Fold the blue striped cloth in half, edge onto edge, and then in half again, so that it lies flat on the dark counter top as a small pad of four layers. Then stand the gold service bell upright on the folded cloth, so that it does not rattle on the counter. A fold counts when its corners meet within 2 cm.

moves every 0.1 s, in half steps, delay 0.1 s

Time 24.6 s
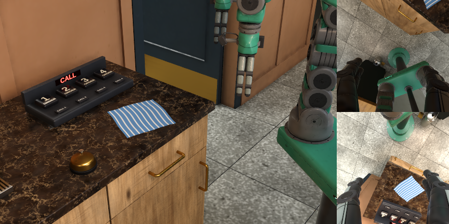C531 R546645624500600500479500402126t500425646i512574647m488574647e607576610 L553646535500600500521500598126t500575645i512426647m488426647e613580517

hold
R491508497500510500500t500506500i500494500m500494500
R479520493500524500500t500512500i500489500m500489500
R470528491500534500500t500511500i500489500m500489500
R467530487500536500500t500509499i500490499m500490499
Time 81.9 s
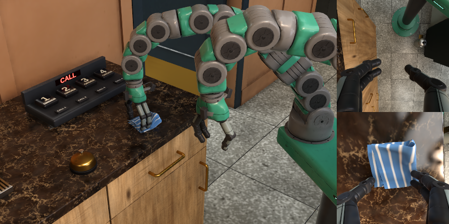C531 R469719594503600496558495419077t500452645i512546647m488547647e525624600 L529673497509599510574500432050t500535646i512467646m488467647e584597491

R503504493
R505504493500500500500
R505502493
R505502495t500503501
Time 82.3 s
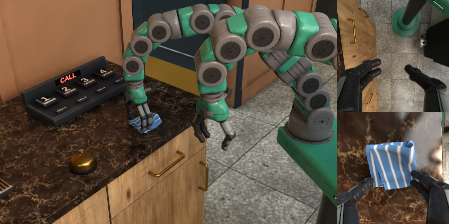C531 R470720593503600497558496419081t500449645i512546647m488547647e525624599 L529673497509599510574500432050t500535646i512467646m488467647e584597491

R505502495500500500500
R505502495t500504500i500501499
R505502495t500505500
R503502495
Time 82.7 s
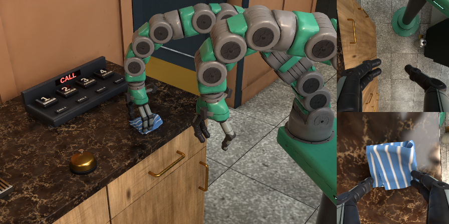C531 R471720592502600497559497419080t500450646i512546647m488547647e526623598 L529673497509599510574500432050t500535646i512467646m488467647e584597491

R503502495500500500500t500504500i500501500
Rm500500499
hold
hold
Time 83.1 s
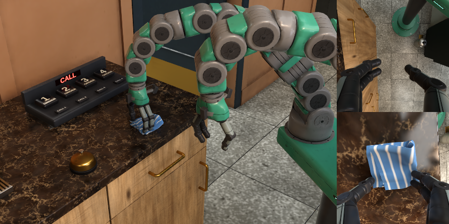C531 R471720591502600498559497419078t500452645i512547646m488546647e527623597 L529673497509599510574500432050t500535646i512467646m488467647e584597491

R498498500m500501500
R498494502i500501501
R495488507
R494480511t500499500i500499500
R496466513t500498500
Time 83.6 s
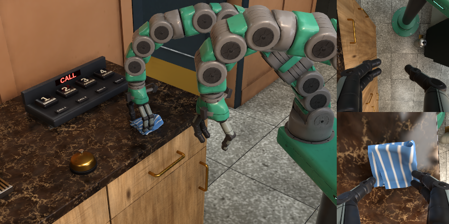C531 R471718592502600497559497419077t500454645i512548647m488547646e527623598 L529673497509599510574500432050t500535646i512467646m488467647e584597491

R502452514
R513444516
R519446519
R516466514
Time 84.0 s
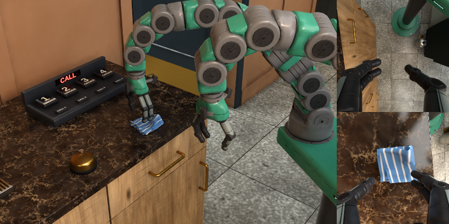C531 R471709595502600497559497419077t500453645i512547646m488547646e529618600 L529673497509599510574500432050t500535646i512467646m488467647e584597491

hold
hold
hold
R495520485t500495500i500505500m500504500
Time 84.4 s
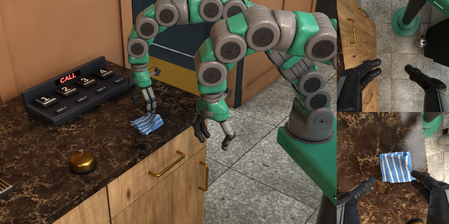C531 R474705596502600497559497419077t500452645i512547646m488547646e532615601 L529673497509599510574500432050t500535646i512467646m488467647e584597491

R491538469498500498500
R491546467
R494546473
R495538481498500500500
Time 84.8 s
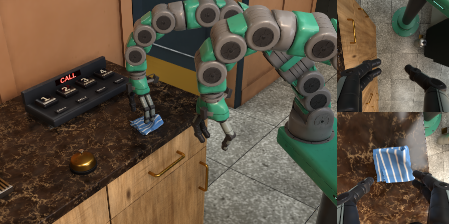C531 R472711592503600496558495419086t500448645i512551646m488551646e529619598 L529673497509599510574500432050t500535646i512467646m488467647e584597491

R496532490
R500526498
R502520500
R502510500
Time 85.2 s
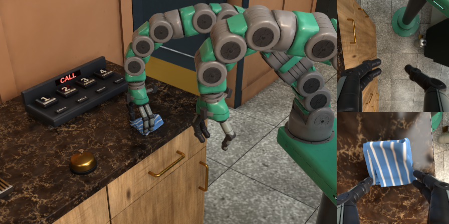C531 R471719589503600496558495419086t500448645i512551646m488551646e526623597 L529673497509599510574500432050t500535646i512467646m488467647e584597491

hold
hold
Ri500485500m500485500
hold
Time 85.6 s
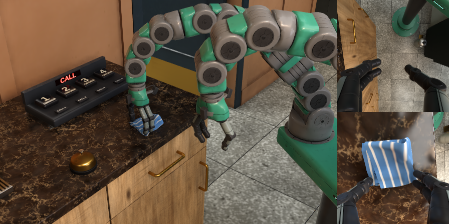C531 R471719589502600496559495419087t500447645i512551646m488551646e527623597 L529673497509599510574500432050t500535646i512467646m488467647e584597491

hold
hold
hold
hold
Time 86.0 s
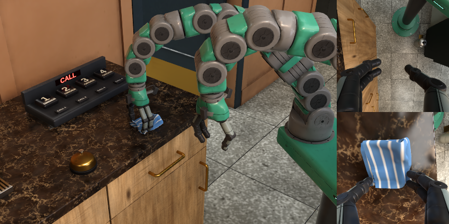C531 R471719589502600496559496419072t500447645i512537646m488536646e527623597 L529673497509599510574500432050t500535646i512467646m488467647e584597491

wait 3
R502506500502500500500
R502504500505500503500
R502500500511500508500
R502496498518500513500
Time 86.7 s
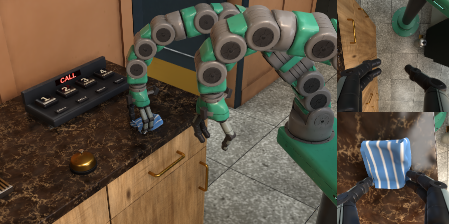C531 R472720589500600499559499419072t500447645i512537646m488536646e528622596 L529673497509599510574500432050t500535646i512467646m488467647e584597491

R503496495523500517500
R503496495525500516500
R504494497525500516500
R502494498523500517500m500500501
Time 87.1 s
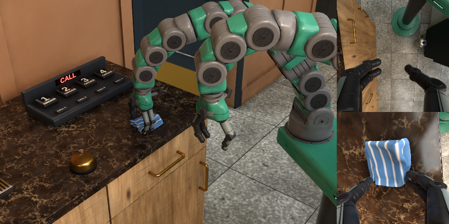C531 R472718588489598516558519421072t500447645i512536646m488536646e534619586 L529673497509599510574500432050t500535646i512467646m488467647e584597491

R502498500514500510500
hold
R498502500502500502500
hold
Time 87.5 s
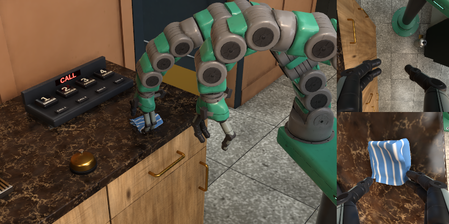C531 R472717588483596523556529422071t500447645i512536646m488535646e538618578 L529673497509599510574500432050t500535646i512467646m488467647e584597491

hold
Rt500512500
Rt500522500
hold
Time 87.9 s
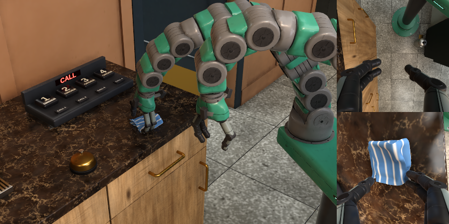C531 R472717588483596524556529423065t500454646i512536646m488535646e538618578 L529673497509599510574500432050t500535646i512467646m488467647e584597491

hold
hold
hold
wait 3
R496506501490500491500
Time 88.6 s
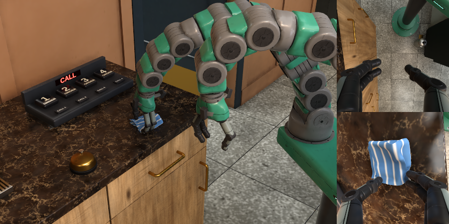C531 R472717588483596524556529423050t500469645i512536646m488535646e538618578 L529673497509599510574500432050t500535646i512467646m488467647e584597491

R494510503479500485500
R497512507475502482500
R497512507475500482500
R497510505479500485500
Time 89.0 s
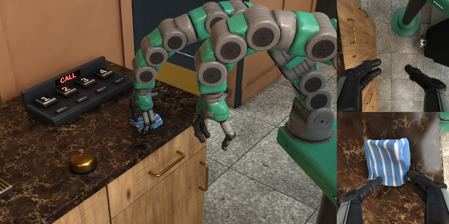C531 R472718588491599512558515420049t500469645i512536646m488533646e533619587 L529673497509599510574500432050t500535646i512467646m488467647e584597491

R499510504484500486500
R498508502490500491500
R500506500495500497500
hold
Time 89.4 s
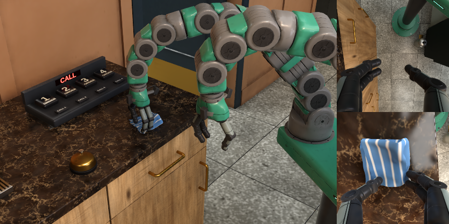C531 R471719589500600500558500419049t500469645i512536646m488535646e528622595 L529673497509599510574500432050t500535646i512467646m488467647e584597491

hold
R500506500502500500500
R500506500502500502500
hold
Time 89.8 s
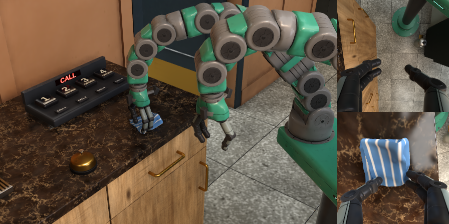C531 R471719589500600501559501419049t500469645i512536646m488535647e528622594 L529673497509599510574500432050t500535646i512467646m488467647e584597491

R500506500500500500500
hold
hold
hold
Rt500483500
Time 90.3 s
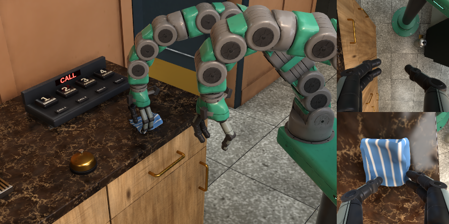C531 R471719589499600501559502419049t500469645i512536646m488535646e529622594 L529673497509599510574500432050t500535646i512467646m488467647e584597491

hold
hold
hold
R500504500
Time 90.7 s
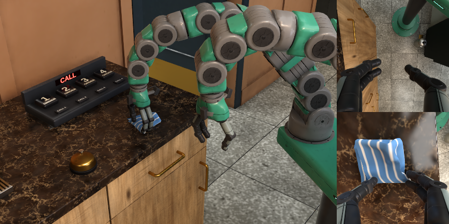C531 R471719589499600501559502419061t500457645i512536646m488535646e529622594 L529673497509599510574500432050t500535646i512467646m488467647e584597491

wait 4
R500502500495500495500
R498498502488500490500
R497494505479500485500
R495490507475500482500
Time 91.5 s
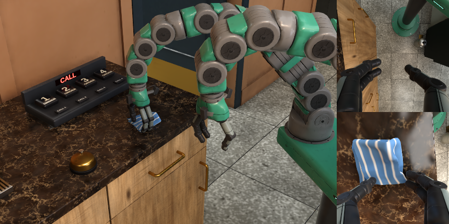C531 R472719589502600497559497419064t500455645i512536646m488535647e527623596 L529673497509599510574500432050t500535646i512467646m488467647e584597491

R497484505482500487500
R500478502
R505462505
R511452516
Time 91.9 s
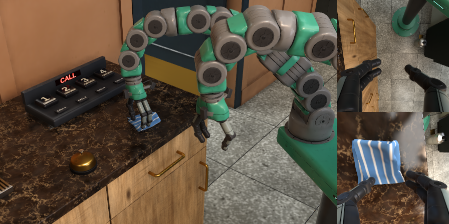C531 R471715589511598485558482420066t500453645i512536646m488536647e523625603 L529673497509599510574500432050t500535646i512467646m488467647e584597491

R521460531
R531474542498500498500
R534480547
R532482545
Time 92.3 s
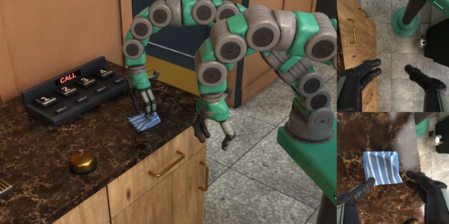C531 R476707595511598485558481420066t500453645i512536646m488536647e528619607 L529673497509599510574500432050t500535646i512467646m488467647e584597491

R521490527500500498500
R508498511
R500500502500500498500
R500500500
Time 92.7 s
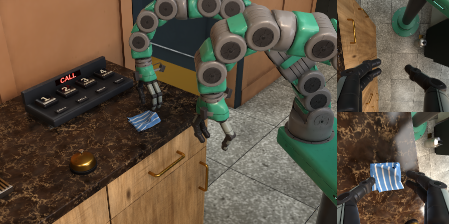C531 R480705601511598484557480420066t500453645i512536646m488536647e532616613 L529673497509599510574500432050t500535646i512467646m488467647e584597491

Rt500492500i500496500m500510500
Rt500500503m500518500
Rt500498502i500497500m500518499
Rt500498502m500514499
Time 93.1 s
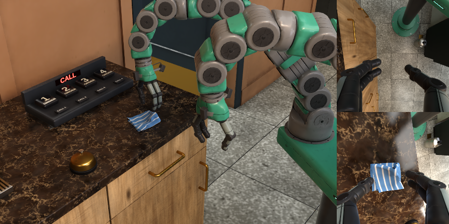C531 R480705601512598484557480421073t500449646i512534646m488544647e532616613 L529673497509599510574500432050t500535646i512467646m488467647e584597491

Rt500494501m500510500
Rt500494500m500507500
Rt500493500
Rt500493500
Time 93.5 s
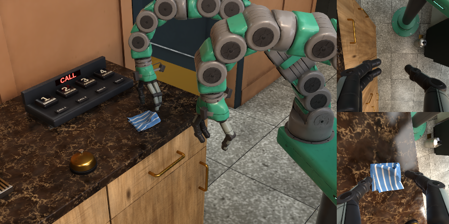C531 R480705601512598484557480421085t500445648i512533646m488559647e532616613 L529673497509599510574500432050t500535646i512467646m488467647e584597491

Rt500494500
Rt500494500
Rt500494499
Rt500493499
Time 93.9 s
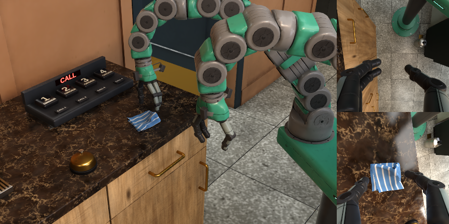C531 R480705601512598484557480421093t500436648i512533646m488561646e532616613 L529673497509599510574500432050t500535646i512467646m488467647e584597491

Rt500493498
R497502496500500502500t500494498
R487508484505500515500t500494498
R477514471509502529500t500496499
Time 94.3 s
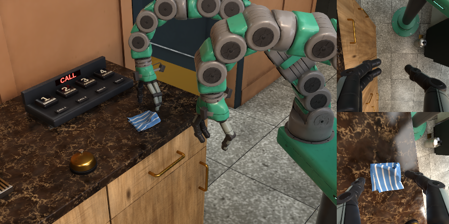C531 R480705601511598484557480420102t500428646i512533646m488561646e532616612 L529673497509599510574500432050t500535646i512467646m488467647e584597491

R472516464510504535500t500497499
R472518464508504535500t500497499
R475526472505504534500t500496499e533492466
R479530481503502532500
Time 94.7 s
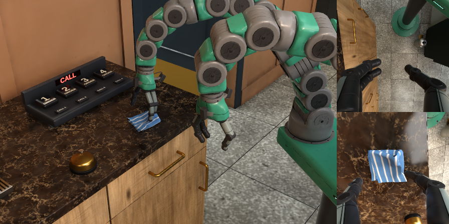C531 R474709594489599491558499419106t500423644i512533646m488561646e539613606 L529673497509599510574500432050t500535646i512467646m488467647e584597491

R485532494502502522500t500496498
R492530501500502512500t500497499
R493524505t500498499
R495520505
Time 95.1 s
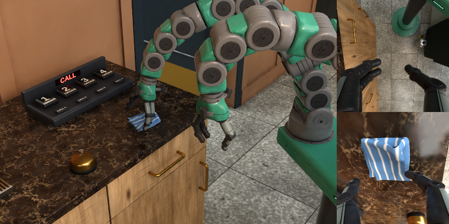C531 R470716592473596493556509418112t500418643i512533646m488561646e542615602 L529673497509599510574500432050t500535646i512467646m488467647e584597491

R499514504
Rt500501500
hold
hold
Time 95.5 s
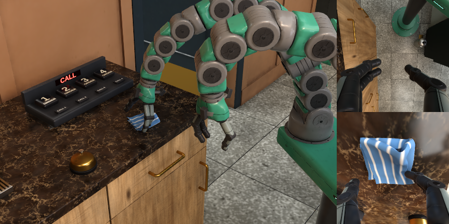C531 R469718593473596492556509418111t500419643i512533646m488561646e541616603 L529673497509599510574500432050t500535646i512467646m488467647e584597491

Rm500485501
Rm500484501
Rm500486501
Rm500491499
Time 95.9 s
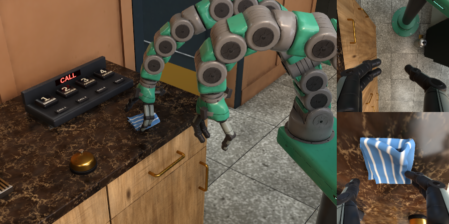C531 R469718593473596492556509418105t500419643i512533646m488548647e541616603 L529673497509599510574500432050t500535646i512467646m488467647e584597491

hold
Rt500499500
hold
Rt500499500
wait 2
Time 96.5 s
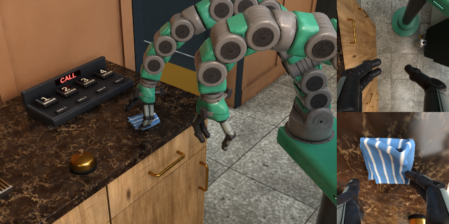C531 R469718593473596492556509418103t500417642i512533646m488541646e541616603 L529673497509599510574500432050t500535646i512467646m488467647e584597491

R503494495
R507484493502498500500
R505480493504490497500
R501482496503482493500
R496482499505478491500
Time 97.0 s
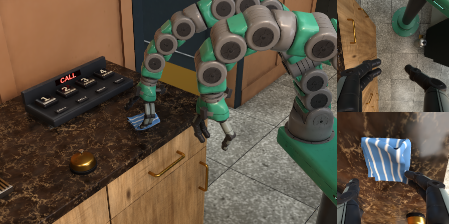C531 R470715592474596493559510420103t500417642i512533646m488541646e542614602 L529673497509599510574500432050t500535646i512467646m488467647e584597491

R494482499507474491500
R495484497507472491500
R494486499507476491500
R496492501505486495500
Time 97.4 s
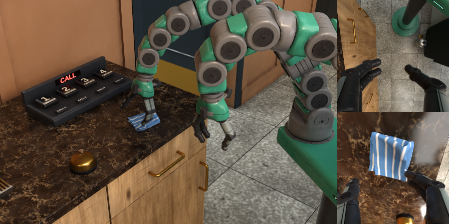C531 R470712592482598492573508432103t500417642i512533646m488541646e538614603 L529673497509599510574500432050t500535646i512467646m488467647e584597491

R500500500502494498500
hold
hold
Rt500506501i500492500m500508500
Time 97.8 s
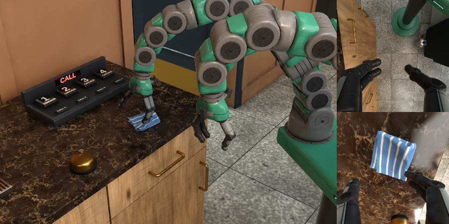C531 R469711592485599493578508438103t500417642i512533646m488541646e537615602 L529673497509599510574500432050t500535646i512467646m488467647e584597491

Rt500504501
Rt500522508
Rt500524507
Rt500525506
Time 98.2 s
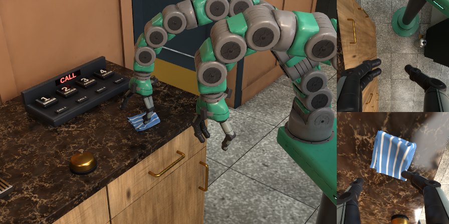C531 R469711592485599493578508438089t500431648i512525646m488549646e537615602 L529673497509599510574500432050t500535646i512467646m488467647e584597491

Rt500518502
Rt500515500
Rt500513499
Rt500512498
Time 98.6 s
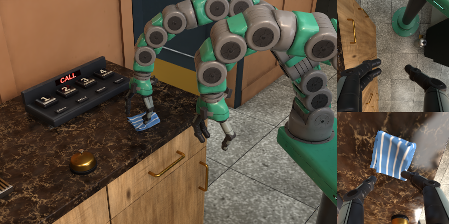C531 R469711592485599493578508438064t500456651i512525646m488549646e537615602 L529673497509599510574500432050t500535646i512467646m488467647e584597491

Rt500511497
Rt500510496
Rt500509496
R500502500502500498500
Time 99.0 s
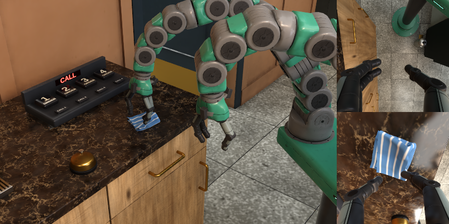C531 R469711592485599493578508438050t500470647i512525646m488549646e537615602 L529673497509599510574500432050t500535646i512467646m488467647e584597491

R496510503504498487500t500503499
R494522503506496477500
R496528503506496475500
R496526501505496481500
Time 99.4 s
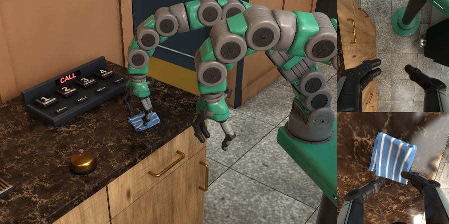C531 R469714592496600496579501439046t500474645i512525646m488549646e531619600 L529674497509599510574500432050t500535646i512467646m488467647e584597491

R498526500504498489500
R500520500
R500518500
R500514500
